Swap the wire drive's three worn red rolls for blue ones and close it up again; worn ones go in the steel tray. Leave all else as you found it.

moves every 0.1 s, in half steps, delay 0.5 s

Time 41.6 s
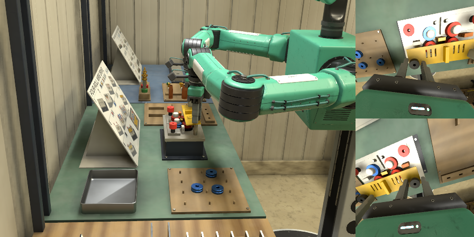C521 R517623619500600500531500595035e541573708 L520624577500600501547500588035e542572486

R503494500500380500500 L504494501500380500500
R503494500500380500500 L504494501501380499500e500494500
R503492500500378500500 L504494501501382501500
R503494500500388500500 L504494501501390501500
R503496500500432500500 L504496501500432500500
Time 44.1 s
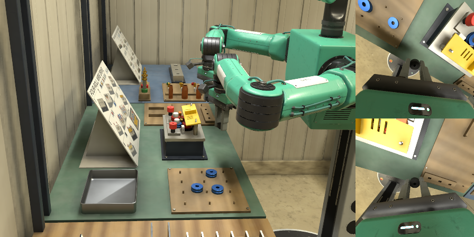C521 R536627634500600500451500587025e554578725 L540629564500600500459500591025e551575472

R503554500500530500500 L501548501501520501500
R503542500499518501500 L503536500501512501500
R503530500499506501500 L501524499
R503516500 L501514499
R501510499 L501508501
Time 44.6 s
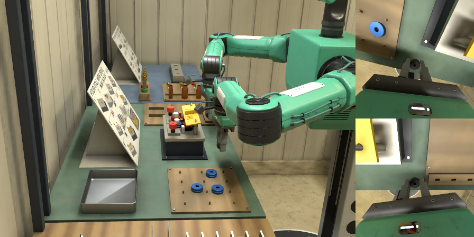C521 R537645635501600500482500598025e555587725 L541648564501600500485500599025e551584472

hold
hold
R501504499500500500500 L501500499
hold
R501498499
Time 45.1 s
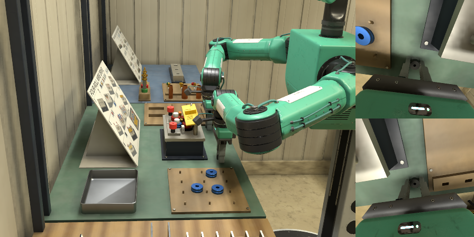C521 R537654635500600500493500600025e555590725 L541656564500600500493500600025e552587472

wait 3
R501498501500500500515 L501500499500500500515
R501498501500500500512 L501500499500500500512
hold
hold
R501498499
R501486499 L503484500
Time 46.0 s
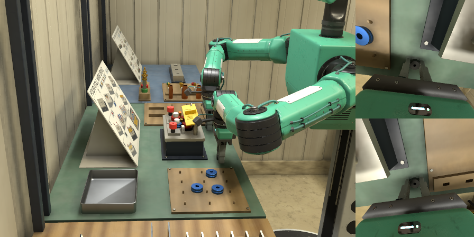C521 R537654635500600500493500600029e555590725 L541656564500600500493500600027e552587472

R501470499 L503464500
R501442499 L499436499
R503416500 L498416496
R503402500 L490404488
R501398499 L479404475499500501508
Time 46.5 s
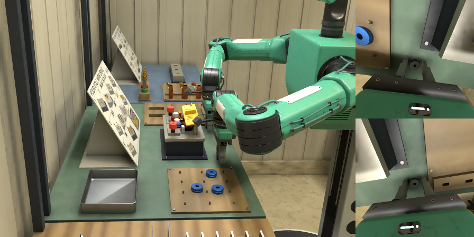C521 R537653635500600500493500600037e555590725 L541655564500600500493500600037e552587472

R495398490e487446491 L464414459
R491400478500500500492 L453428448
R480418454 L448444444
R469440433 L451456447
R462466418 L462468459e518484484
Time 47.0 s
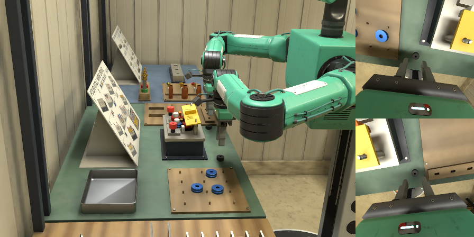C521 R537631635500600500493500600037e554580725 L538633561499600500493500600046e553576469

R458488410 L475478471e511486491
R460500411 L488486483
R462504418 L494492492
R469512433 L497496497
R477520449
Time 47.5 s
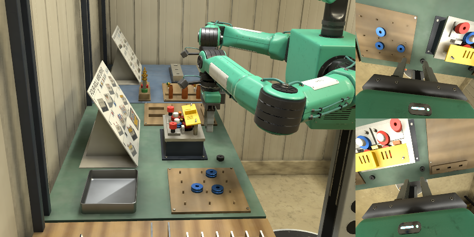C521 R530612621500600500493500600029e544569712 L526618547500600500493499600045e561569461

R486530468
R492540482
R495540493
R500532500 L503498503
R501520501
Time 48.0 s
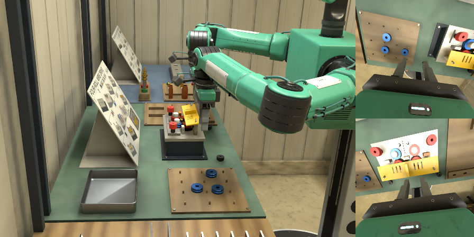C521 R520614600501600500493500600029e534570691 L523616545500600500493500600045e562568460

R504514501
hold
hold
R501502501500500500470
hold
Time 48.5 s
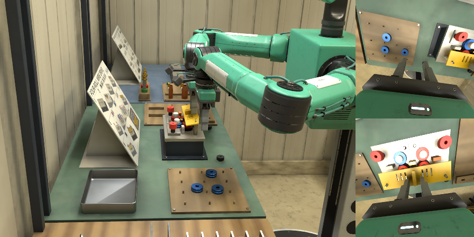C521 R519624598500600500493500600029e533575689 L523616545500600500493500600045e562568460

hold
hold
hold
hold
R501484501
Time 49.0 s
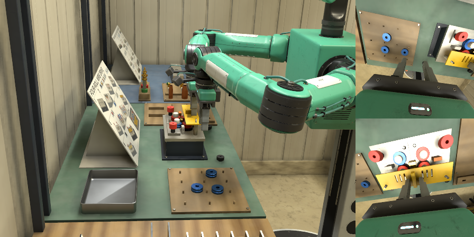C521 R519624598500600500493500600009e533575689 L523616545500600500493500600045e562568460

R504462501
R511444502
R524440503e501466499
R553458505e503472503
R581482507e505486510
R591516508
R584546507
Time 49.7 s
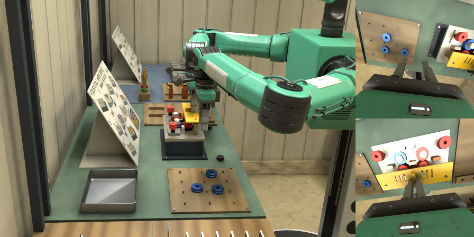C521 R519619598500600500493500600009e533572689 L523617545500600500493500600045e562568460

R555578505
R530600503
R513608504
R504606501
R501590501
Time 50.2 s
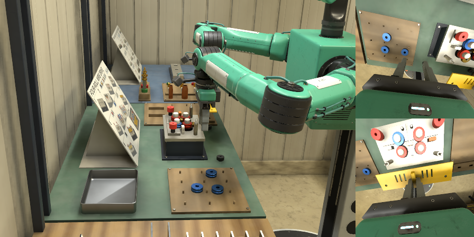C521 R536615599499600500493500600009e534570691 L523616545500600500493500600045e562568460

R503572503
R503550503
R503534500
R503518500
R501512501
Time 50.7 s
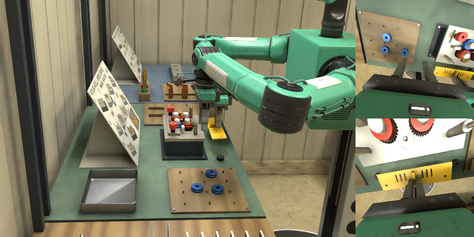C521 R542643599500600500493500600009e534586691 L523616545500600500493500600045e562568460

hold
hold
hold
R500500500500500500500
hold
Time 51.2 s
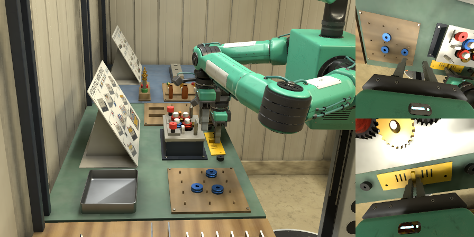C521 R542653599499600500493500600009e535591691 L523616545499600500493500600045e562568460

R501500501
hold
R501498501500500500500
hold
hold
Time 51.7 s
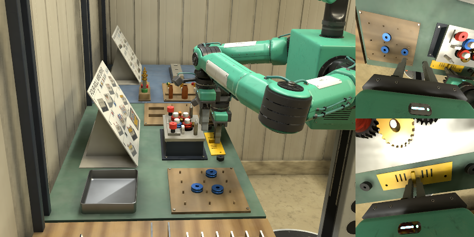C521 R542653599498600500493500600009e535591691 L523617545500600500493500600045e562568460

hold
hold
R503498503500500500521
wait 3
R503490500500500497500
R504476501
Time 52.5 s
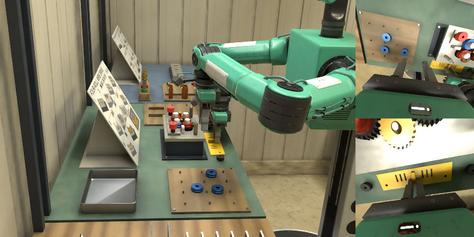C521 R542653599498600500493500600017e535591691 L523616545500600500493500600045e562568460

R503452503
R503422503
R499400501
R494392497
R478398491
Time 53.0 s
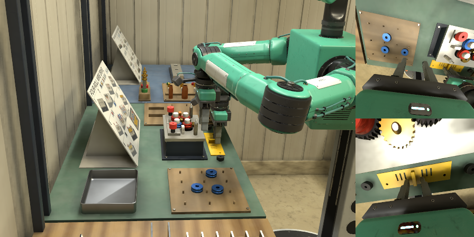C521 R542651599500600500493500600030e535590691 L523616545500600500493500600045e562568460

R457410485
R433436478501500499505 L501498501
R413470471
R411496469
R423510475499500501497
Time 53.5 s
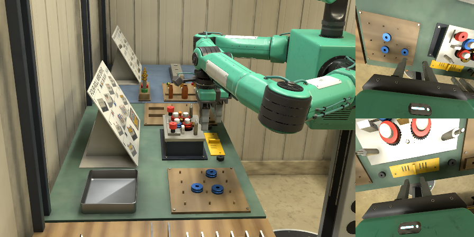C521 R540626598499600500493500600030e534576691 L523616545500600500493500600045e562568460

R444522484
R468536490
R484542496
R496538499
R501528501
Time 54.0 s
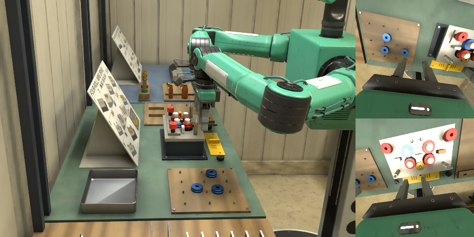C521 R518618591501600500493500600032e531572682 L523616545500600500493500600045e562568460

R503518503
R501510501
hold
hold
R503498503500500500468
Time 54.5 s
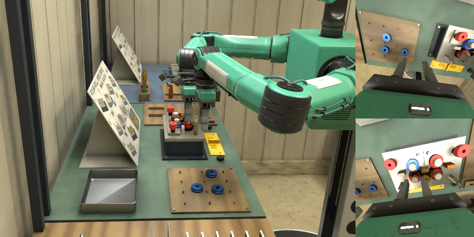C521 R513628589500600500493500600032e531577680 L523616545500600500493500600045e562568460

hold
hold
hold
hold
hold
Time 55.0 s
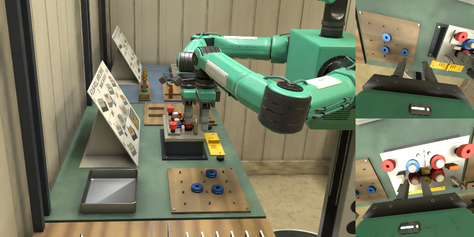C521 R513629589500600500493500600025e531578680 L523616545500600500493500600045e562568460

R501480499
R501460501
R502440513
R501436531 L502498504
R499450559 L498498520499500499500
R499472584e523484573 L492496541
R497488598 L486496568500500500500
R498496602 L482496587
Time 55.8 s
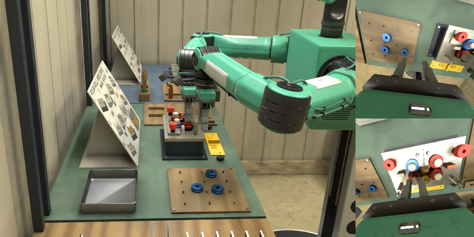C521 R513624590500600500493500600019e531574681 L523616545500600500493500600045e562568460

R500500603 L478496597
R500502603 L477496601
R499502598 L478498603e445490591
R501500591 L480504598
R501500572 L482526584
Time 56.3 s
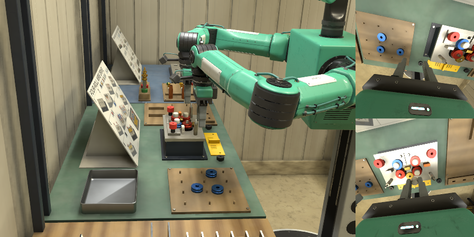C521 R512615609500600500493500600019e538571700 L521616555500600500493500600045e552567471

R499500548 L487550567
R499498521 L493560537
L497556509
L501546496
R504498496 L504532496
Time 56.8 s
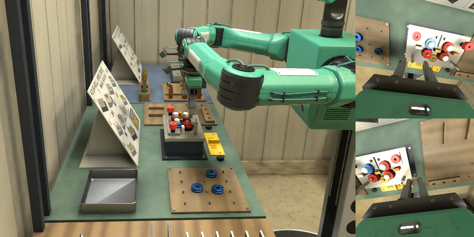C521 R512615635500600499493501600019e550573720 L514617583500600500493500600045e538567495

L503520500
L503512500
hold
hold
L501498499500500500460
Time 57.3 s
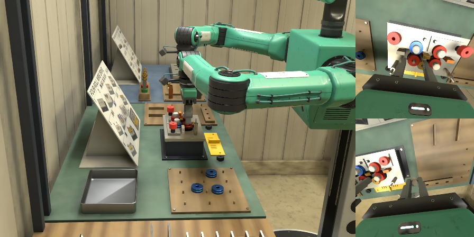C521 R512615640500600500493500600019e552573722 L512631590500600500493500600045e536574500

L501498499500500500460
L503498500500500500461
hold
hold
hold
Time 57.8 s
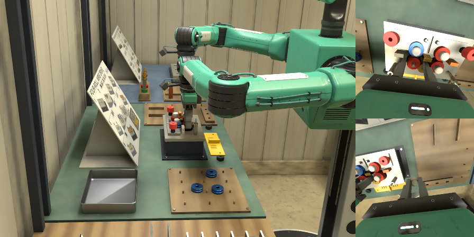C521 R512615640500600500493500600019e552573722 L512634590500600500493500600045e536575500

L503480503
L501456501
L498430496
L491416486
L474432457
